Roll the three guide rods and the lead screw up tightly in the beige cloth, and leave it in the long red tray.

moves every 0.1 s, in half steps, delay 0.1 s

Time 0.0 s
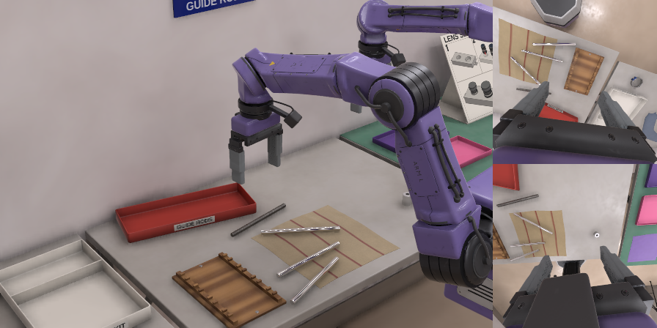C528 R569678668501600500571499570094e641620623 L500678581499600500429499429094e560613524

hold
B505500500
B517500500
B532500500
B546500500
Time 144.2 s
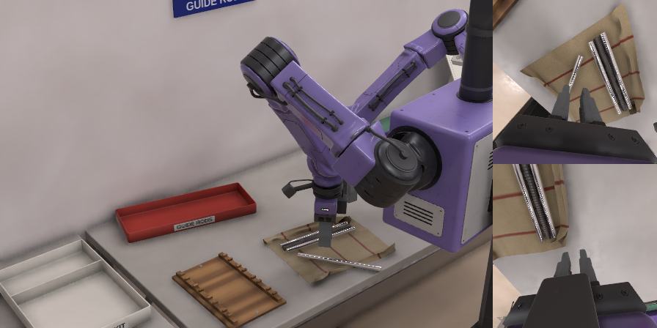C528 R559741660499600502449498586020e623639689 L541742610501600501520498598027e508618574

L518516479500518500500
L514514486500514500500
L509510492
hold
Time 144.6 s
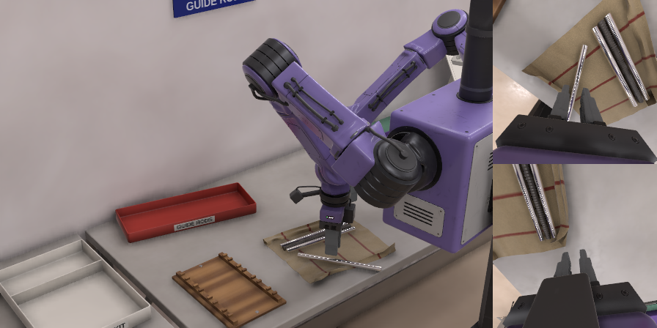C528 R559741660499600502449498586020e623639689 L544744607501600502531498595024e508620576

hold
hold
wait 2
L500502500
L500506500
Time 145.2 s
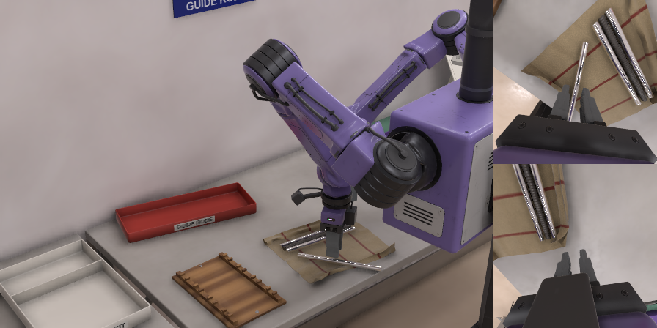C528 R559741660499600502449498586020e623639689 L545745606501600501531498595024e508620576

L502514501
L502518501
L502522501
L502522501500502500503
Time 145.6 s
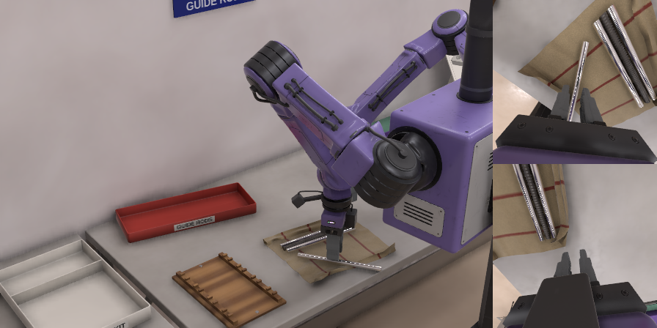C528 R559741660499600502449498586020e623639689 L545747607501600501531498595024e509621578

L501522498
L501520498500500500496
L500516500
L500514500
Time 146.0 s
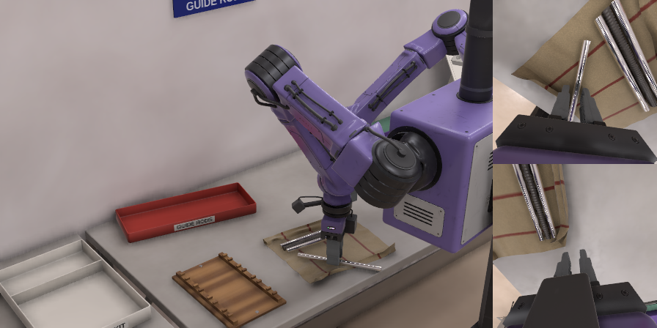C528 R559741660499600502449498586020e623639689 L545751607501600501532498595023e509624580

hold
L500504500
hold
L500500500500500500495
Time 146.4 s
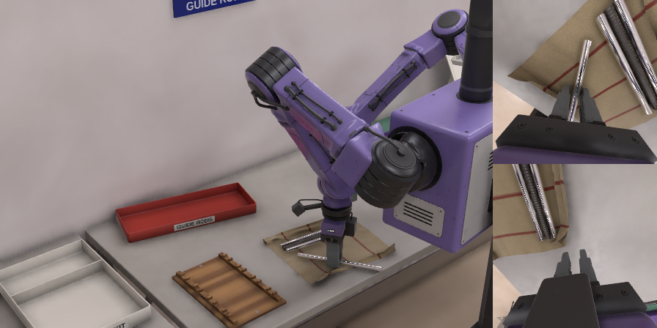C528 R559741660499600502449498586020e623639689 L545752607501600501531498595023e509625581

hold
hold
hold
L500498500500500500496
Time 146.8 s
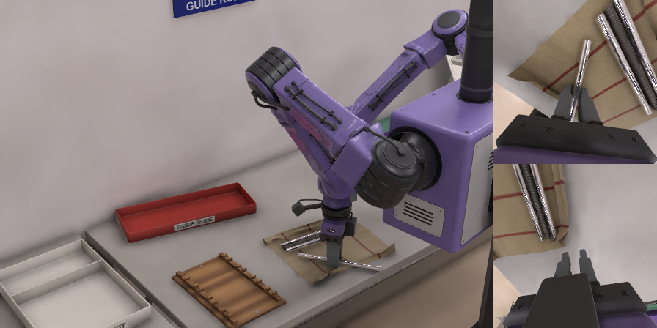C528 R559741660499600502449498586020e623639689 L545752607501600501531498595018e509626581

hold
L500500500500500500496
L500500500
L500500500500500500496
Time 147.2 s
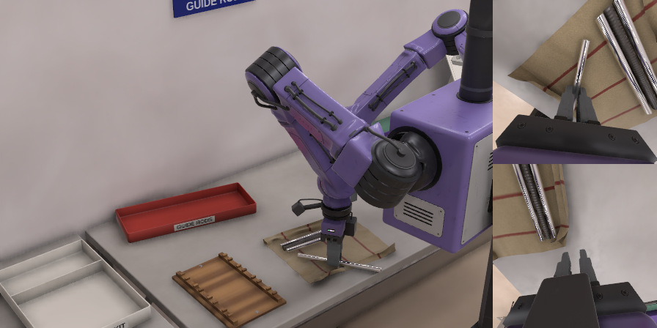C528 R559741660499600502449498586020e623639689 L545752607501600501531498595012e509625581

hold
L500500500500500500496
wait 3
L500496500
L500492500
L500486500
L500482503
L499480504
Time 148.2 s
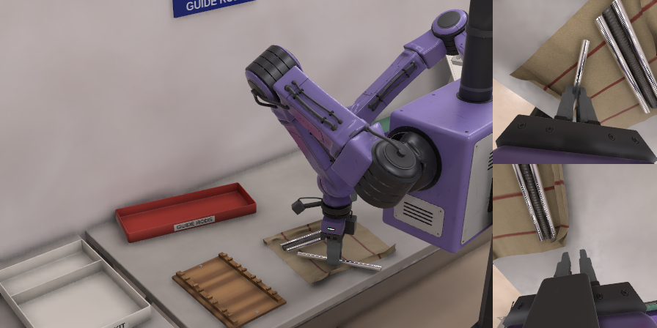C528 R559741660499600502449498586020e623639689 L545750607501600501531498595012e509624580

R500500500 L498476509
L496474515500498500500
L493474518500494500500
L491476524500484500500e493492486
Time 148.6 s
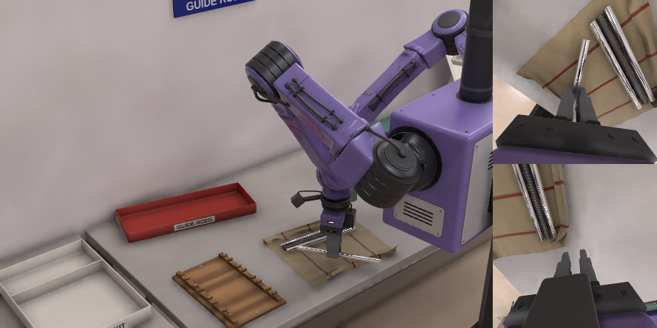C528 R558741660499600502449498586020e623639689 L544746609501600501530498595012e509621578

L488476527500474500500
L485480530500466500500
L483484530500464500500
L484486534500464500500
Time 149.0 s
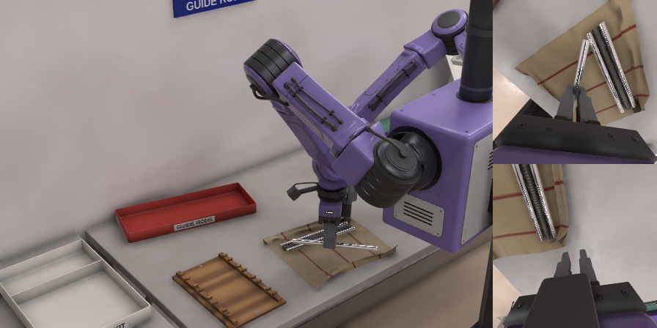C528 R558741660499600502449498586020e623639689 L542743614501600501513498599012e509620577

L486488535500462500500
L485490537500462500500
L483496536500462500500
L483498536500462500500
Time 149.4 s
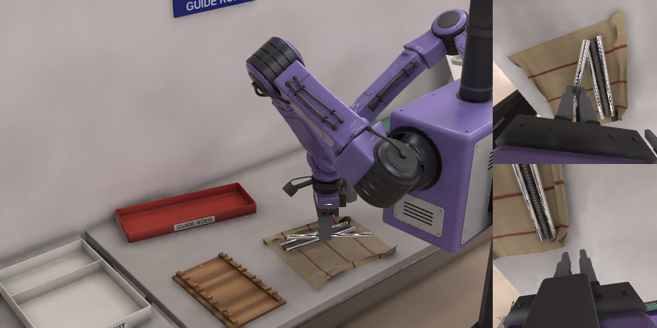C528 R559741660499600502449498586020e623639689 L539741620501600501491499600012e510620578

L483502536500462500500
L486502535500464500500
L486504535500466500500e502514513
L487506534500466500500
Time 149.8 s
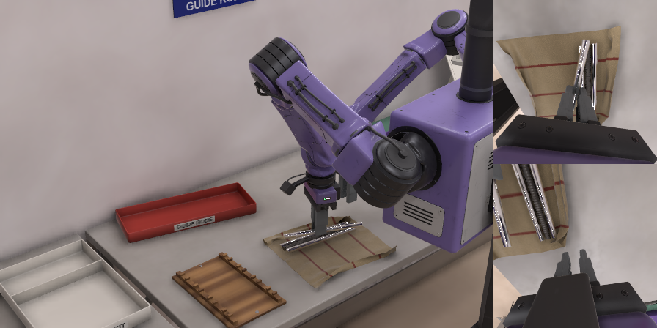C528 R558741660499600502449498586020e623639689 L536742625500600501472499596012e511620580

L487508531501468498500
L488510527501470498500
L491510524500476500500
L493512520500484500500
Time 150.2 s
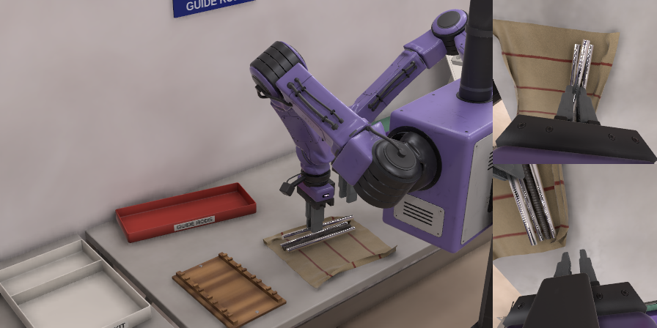C528 R558741660499600502449498586020e623639689 L534744630501600502454499589012e511623582

L496512515502492501500
L497512510
L498510506
L499506504500500500500
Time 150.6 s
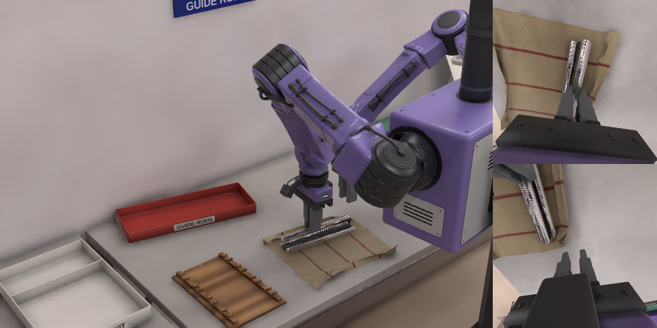C528 R558741660499600502449498586020e623639689 L533746633500600502449498586012e512625584

hold
hold
hold
L503502500
L504506498
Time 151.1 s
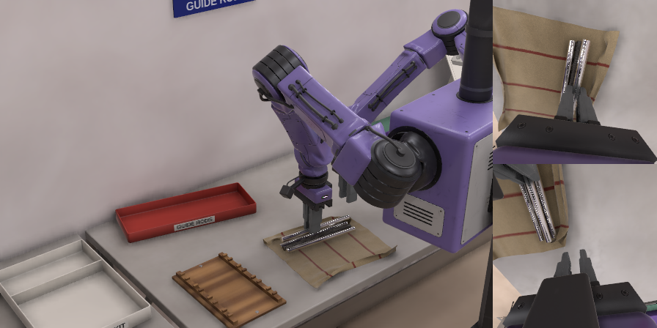C528 R558741660499600502449498586020e623639689 L533746633500600502449499586012e513626585

L504510498
L501510498
L500508500
L500508500
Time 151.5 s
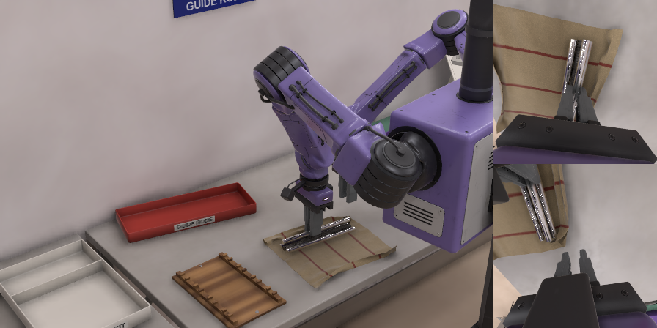C528 R559741660499600502449498586020e623639689 L534748633500600502449499586012e513627585

L501506498
L501506498
hold
L500502500
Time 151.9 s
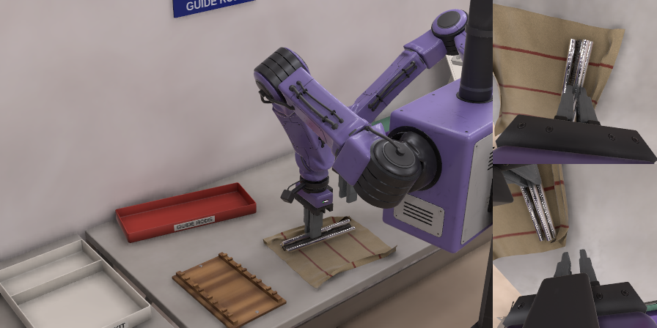C528 R559741660499600502449498586020e623639689 L534749633500600502449498586012e513628586

hold
L500502500500500500509
hold
L501502498500500500514
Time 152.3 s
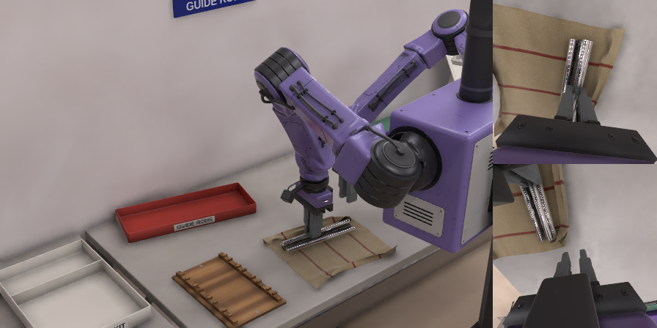C528 R559741660499600502449498586020e623639689 L534749633500600502450498586012e513628586

L501502498500500500503
hold
hold
hold
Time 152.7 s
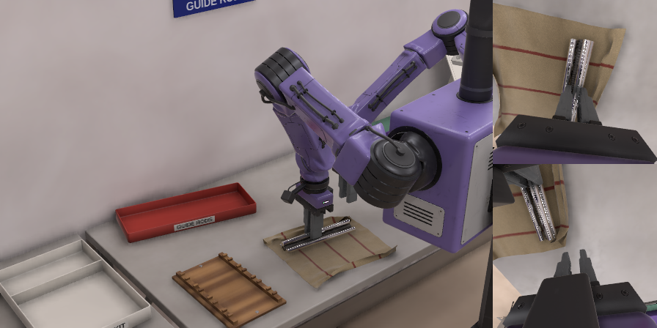C528 R558741660499600502449498586020e623639689 L534750633500600502450498586015e513628586

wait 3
L500496500
L500492500
L500484500
L500480500500500500504
L498478499
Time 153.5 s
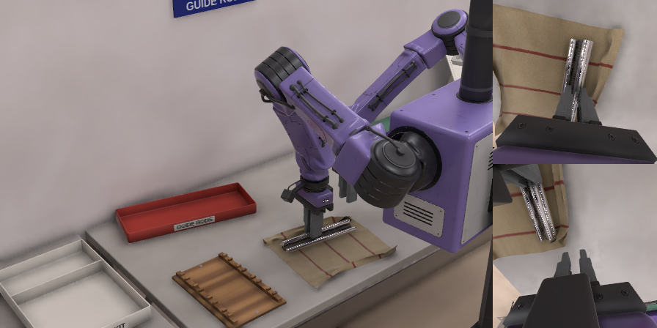C528 R558741660499600502449498586020e623639689 L534748633500600502449498586016e513626586

L496480499
R495500496 L489480501
R491502492500500500504 L482480503498498499500
R483502489 L473482504
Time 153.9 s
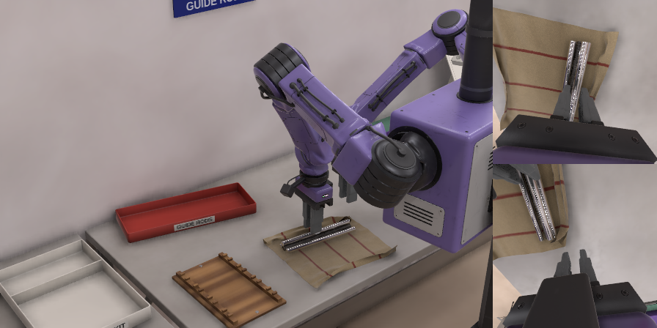C528 R558741660499600502449498586020e622639689 L533745633500600502450498586019e512624583

R480504486 L465488504500498500505
R474506484 L459492505e476508479
R474508481 L456496505
R473506480 L456500505
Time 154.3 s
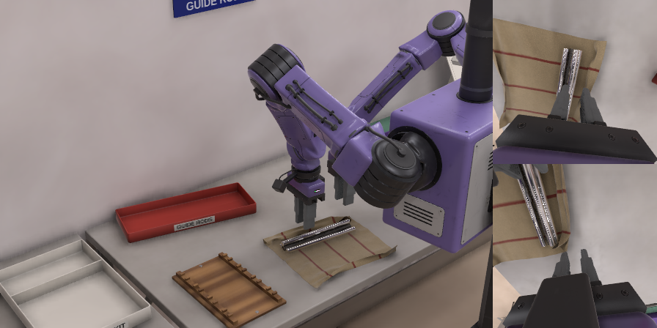C528 R555742658499600502449498586024e618640687 L527742634500600502449499586024e508625580

R471506478 L456502505
R471504481 L459504505
R474506484 L463504503
R479504488 L471504504
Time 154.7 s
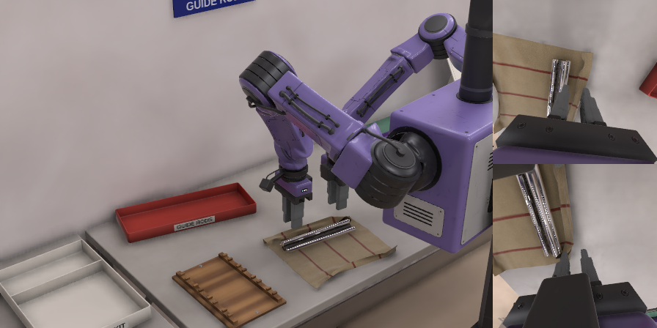C528 R550743654500600502449498586024e612641685 L520743635500600502449499586024e505627578

R485504490 L477502502
R491502495
hold
L500500500
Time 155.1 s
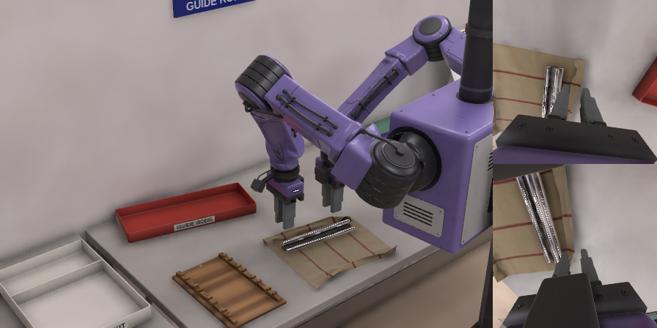C528 R547743653500600502449498586024e610642684 L516743635500600502449499586024e504628577

hold
hold
R500502497 L499504502
R501506496500500500503 L497508500
R501510493 L497512500
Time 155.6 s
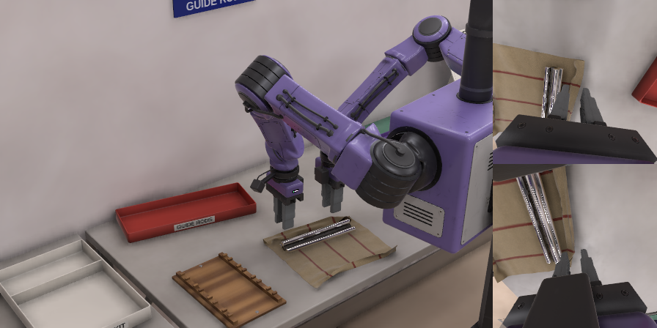C528 R547744653499600502449498586024e610642684 L516743635500600502449499586024e504628577

R501516493500500500495e493516499 L498516499
R501520493 L498520499
R501524493 L498524499
R500526494 L500524500
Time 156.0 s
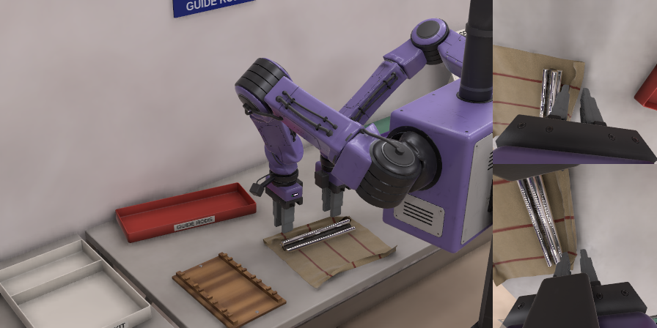C528 R547747651500600502449498586022e609644684 L515747635500600502449499586024e504631579

R500524497 L500526500
R500522497 L500524500
R500520497500500500503 L500522500
R498516499 L503518500
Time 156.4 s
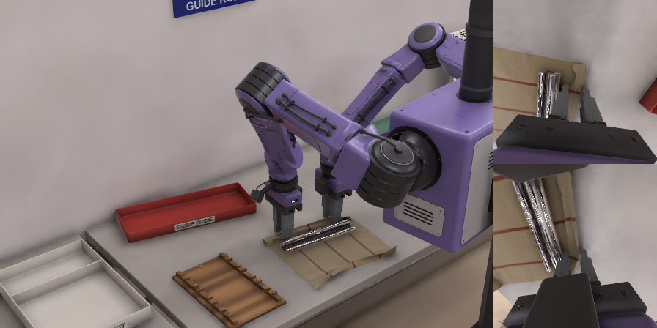C528 R547751651500600502449499586025e607646683 L515751635500600501449499586024e504633580

R497512500500500500495 L501512498
R499508502 L500506500
R500504500500500500497 L500502500500500500495
R500502500 L499502502
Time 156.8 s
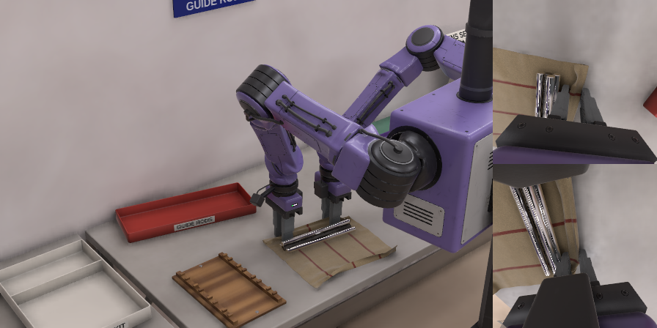C528 R547753651500600502449499586017e607647683 L515753635500600502449499586024e505634581

R499500502500500500496 L497502503500500500490
R497500503 L496500505
R498500506500500500497 L496500505500498500497
L496500505
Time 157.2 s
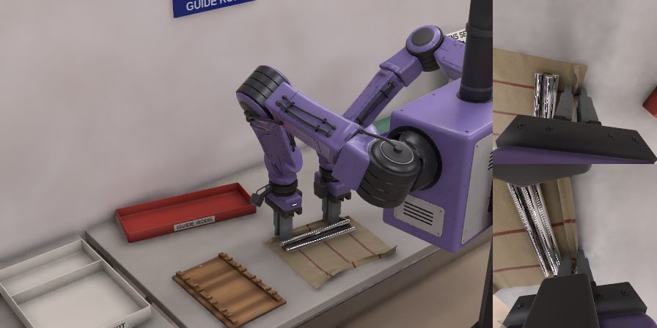C528 R547753651500600502449499586010e607647683 L515753636500600502449499586011e505635581

R499500504500500500497 L498500506500500500497
R499500504
R498500506500500500497 L499498504500500500497
L496498505
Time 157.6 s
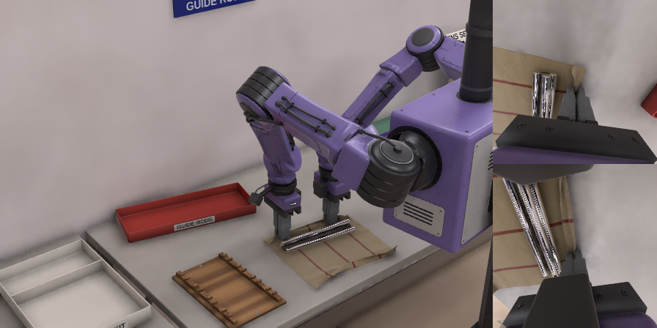C528 R547753652500600502449499586002e607648683 L515753636500600501448499586002e505635581

R496500505 L495500506
L495500506
R497500503 L496500505
L497500503
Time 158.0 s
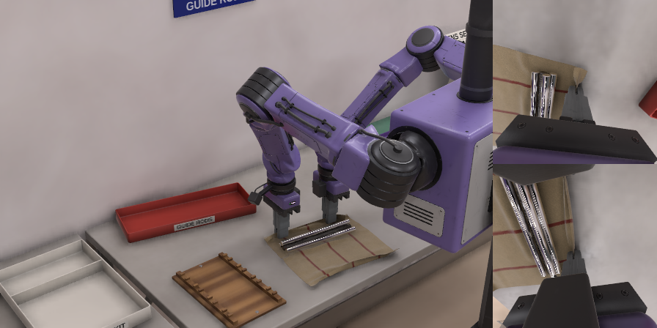C528 R546753653500600501449499586002e607648683 L514753637500600501448499585002e504636581

R500500503
hold
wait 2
R500496500 L498496499
R501492498 L500492497
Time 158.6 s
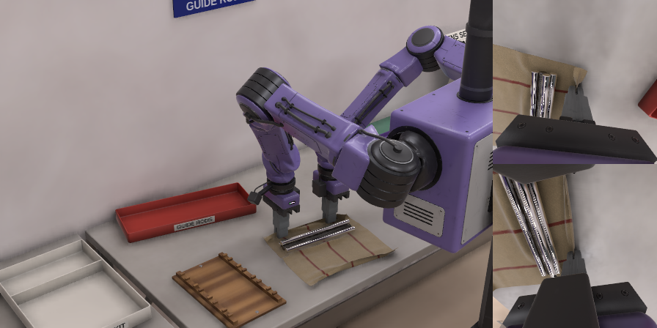C528 R546753653500600501449499586002e607648683 L514753637500600501448499585002e505636581

R502488494 L501486496
R504484493e507494504 L504482493
R506482490 L506480490
R506480490 L507478485
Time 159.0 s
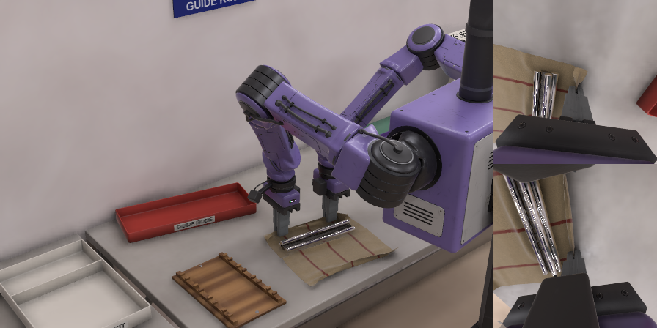C528 R546751652500600501449499586002e608646683 L514751637500600502448499585002e504633580

R507480488 L509480486e494484485
R507484488 L509482486e494484485
R509488486 L507486488e496488489
R508492491 L506490490
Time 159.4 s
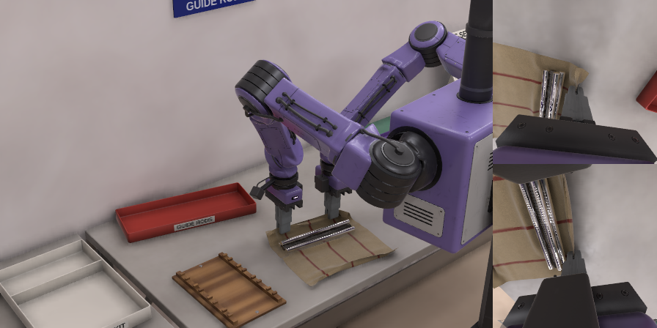C528 R547748650500600501449498586002e608645683 L516747635500600502448498585002e504631578

R505494494
L503496497
hold
hold
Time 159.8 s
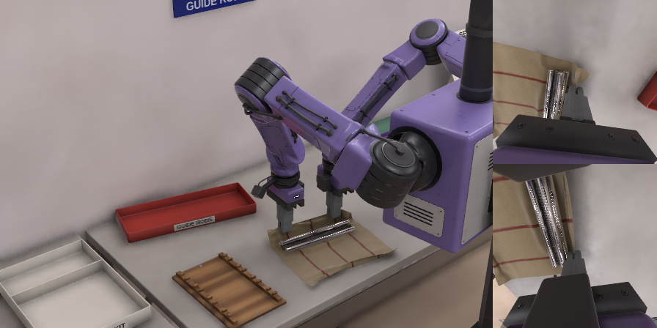C528 R548747649500600501449499586002e608643683 L516746633500600502448499585002e504629578

hold
R501500498 L500498497
R503498497 L502496494
R505496494 L505496491
R505496491 L507496488
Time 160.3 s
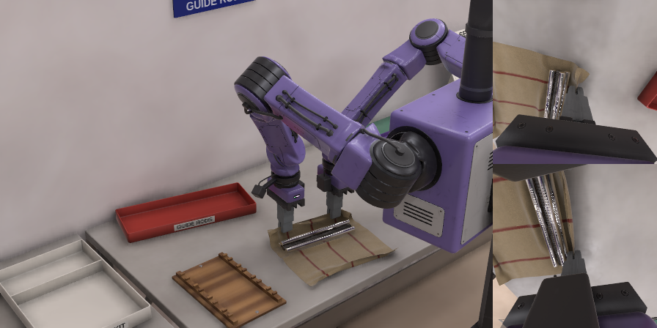C528 R548747649500600501449499586002e608643683 L517746633500600501448499585002e504629577

R507496488 L509498484
R509496486 L510498482
R511498483 L511498481
R511498483 L513500482
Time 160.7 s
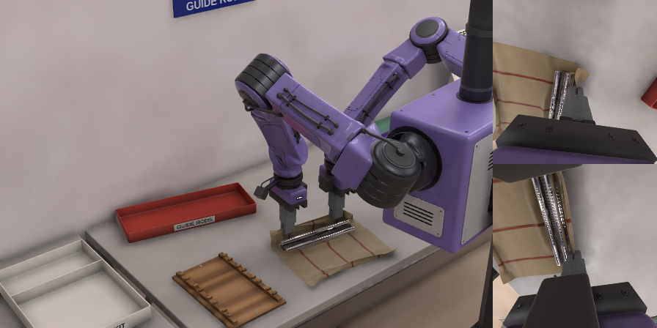C528 R550746647500600501449498586002e608642683 L518745630500600502448499585002e504627577

R511500483 L513504482
R511502483 L511506483
R509504486 L510506485
R507504488 L507504485
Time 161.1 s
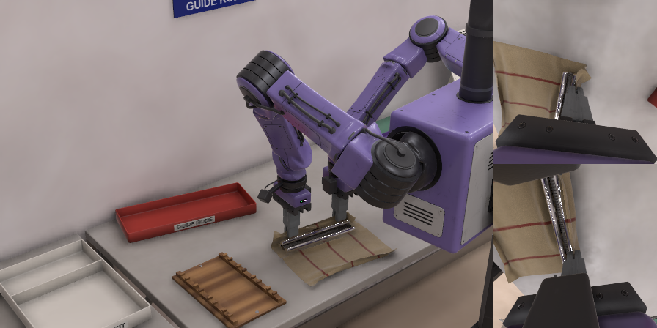C528 R552746644500600502449498586002e608641682 L520746627500600502448499585002e505625577

R506504490 L506504487
R505502491500500500514 L505504488500500500506
R505502491500500500506 L505504491
R504500493 L505502491500500500510
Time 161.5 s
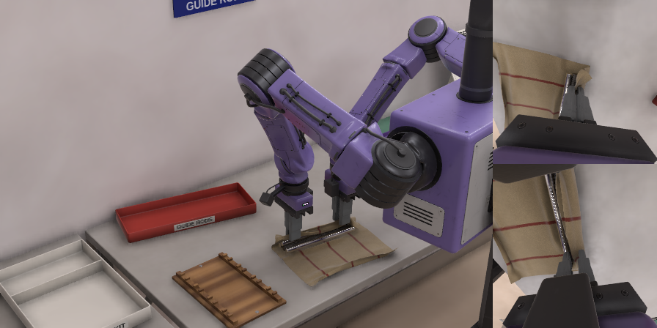C528 R553747642500600502449498586011e607641682 L521747625500600502448499585007e506625577

R505500491500500500503e500502500 L506500492
R505500491500500500515e500502500 L508500491500500500507
R505500491e500502500 L506500492
R505500491500500500503e498500499 L505500491
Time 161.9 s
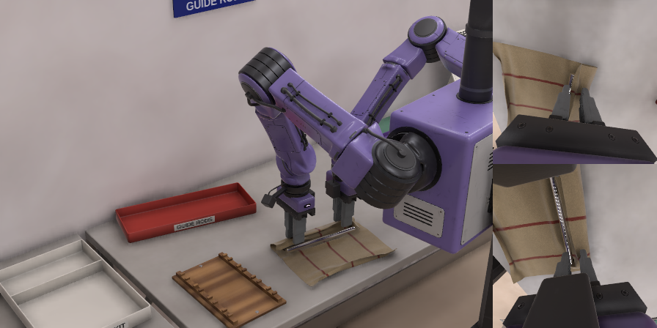C528 R553747641500600502449498586021e607641682 L522747624500600502448499585022e506624577

R505498491e498498499 L504500493
R505498491e498498499 L504500493
L502498494
R503500497 L501498496500500500506
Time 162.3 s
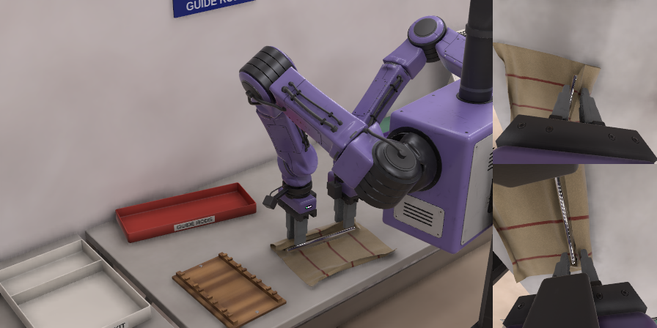C528 R554747639500600502449498586024e607641682 L523747622500600502448499585022e506623576

hold
hold
L500500500500500500497
hold
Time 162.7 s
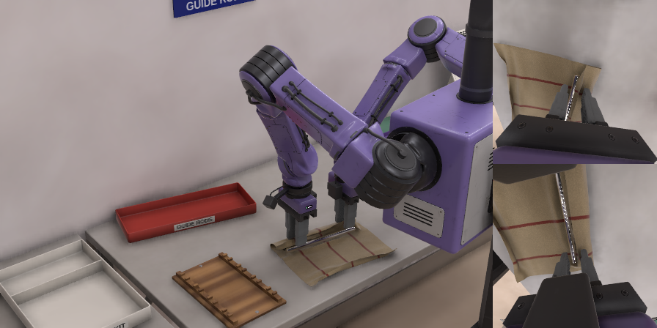C528 R554747639500600502449498586024e607641682 L523747622500600502448499585024e506623576

hold
R500496500 L501496498
R500492500500502500512 L500492500500502500512
R497490503500504500500 L499490504500504500500
R496490507500506500514 L497490510500506500515
